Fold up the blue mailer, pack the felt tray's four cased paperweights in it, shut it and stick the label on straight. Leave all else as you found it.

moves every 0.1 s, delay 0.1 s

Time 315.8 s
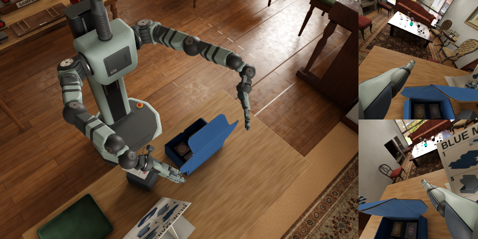C558 R503757369569533565548546425023t547587562i522621582m504626589r485622582e404729406 L562752417426534442433452556026t547413562i522379581m504371586r485378582e520730502

R517495505508505501500 L496505495501494508500e501503500
R515496505507504501500e529506513 L496504496501495507500
R512496505505503501500 L495503498500496505500e502502502
R507498505503502501500e519506510 L495502499500497503500
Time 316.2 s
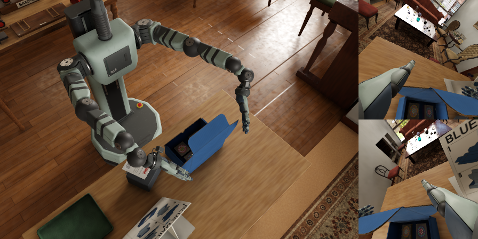C558 R511755370572526564542556429023t547587562i522621582m504626589r485622582e415729411 L562754413428527436435443550026t547413562i522379581m504371586r485378582e520731501

hold
hold
R497499502500501499500
hold
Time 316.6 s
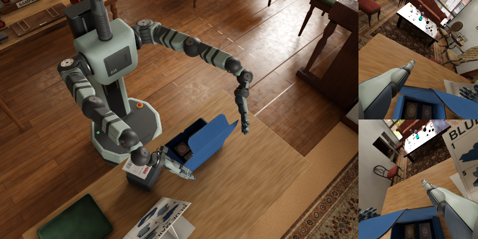C558 R514754370573525563540559430023t547587562i522621582m504626589r485622582e419730413 L561754413429525434435441548026t547413562i522379581m504371586r485378582e520731502

R498499502500500500500
R498499502
hold
hold
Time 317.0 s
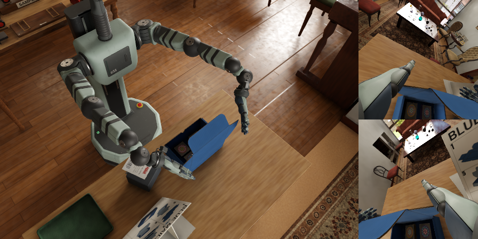C558 R514754370574525563540559430023t547587562i522621582m504626589r485622582e419730413 L561754413429525434435441548026t547413562i522379581m504371586r485378582e520731502

hold
hold
R497500504 L495499502
R497500505
hold
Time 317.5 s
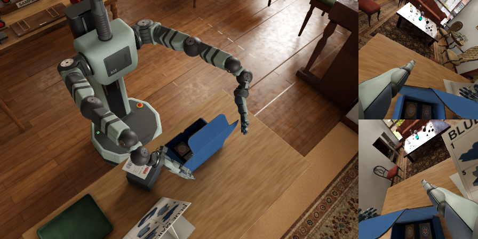C558 R514754371574525563540559430023t547587562i522621582m504626589r485622582e418730413 L561754413429525434435441548026t547413562i522379581m504371586r485378582e520731502

R497499502
hold
L497500503
R495501505 L494500505e507498510
R491500509 L491499509
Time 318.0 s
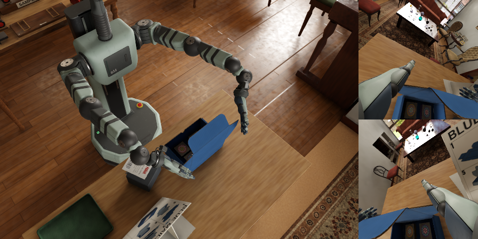C558 R513754371574525563540559430023t547587562i522621582m504626589r485622582e417730412 L560754413429525434435441548026t547413562i522379581m504371586r485378582e520731502

R489498511 L489499512
R489498511 L489499512
R490500510e486503493 L490500511
R490500510 L490501511
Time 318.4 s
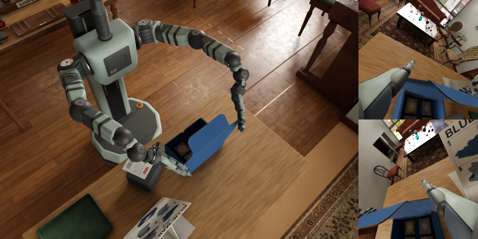C558 R510754374574525563540559430023t547587562i522621582m504626589r485622582e408728408 L557754416429525434435441548026t547413562i522379581m504371586r486378582e526729513

R490501510 L490501511r499500500
R490501510500501500500 L491501511500499500500
R490502510500502500500 L491501511r499500500
R490503510500502500500 L490502510500498500500r499501500
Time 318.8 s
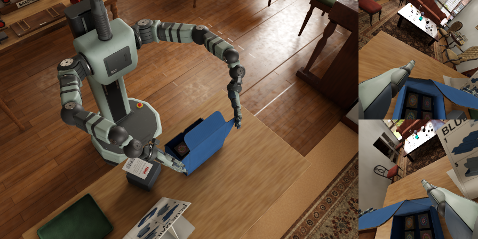C558 R506755378574525562539558429023t547587562i522621582m504626589r485622582e400729405 L554755421429525434434441548026t547413562i522379581m504371586r486378581e531731523

R493502509501504500500 L491502507500495501500
R496502507501507500500 L493502504500493501500r499501501
R498501506501509499500 L494501502500491501500r499500500
R499500505502510499500 L495500501499490502500
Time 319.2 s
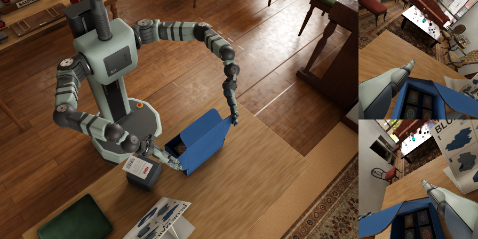C558 R504756381578525557535559427023t547587562i522621582m504626589r486622581e393730403 L551756423434525429432441543026t547413562i522379581m504371586r485378581e533734531

R501500504502511499500r499499501 L495500500499489502500r499501502
R502500505502511499500e501506499 L495500499500489502500
R502500505502511499500r499498502 L495500498500489502500r499502503
R502500505502511499500 L494499498499489503500r499503503
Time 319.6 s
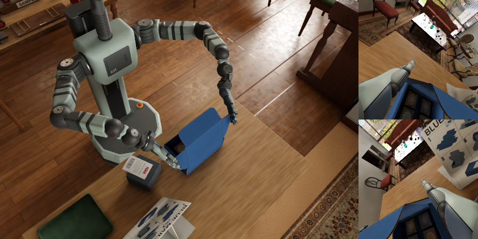C558 R504756382587523544523560423023t547587562i522621582m504626589r486623580e390732402 L550756423446523419427440532026t547413562i522379581m504371586r485376580e534736535

R502499505503510499500 L494499498498490503500r499504504
R502499506503510499500m500503496r499497503 L494499497499490503500
R502499505502506499500r498497503 L495499498499494502500
R501499504501502499500m500503495 Lr498503503
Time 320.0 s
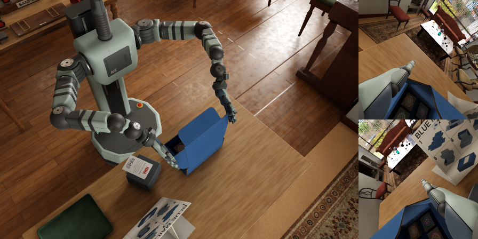C558 R505756383593521530511562422024t547587562i522621582m504626589r486623580e390732402 L549756422459521411424438520026t547413562i522379581m504371586r486377580e534737537

R501499503m500503495r498497503 L497499499
Rm500503495r498497504 Lr498503504
Rm500500499 Lr498502503
R499499505499501496500 L494499501497499500500r498503504
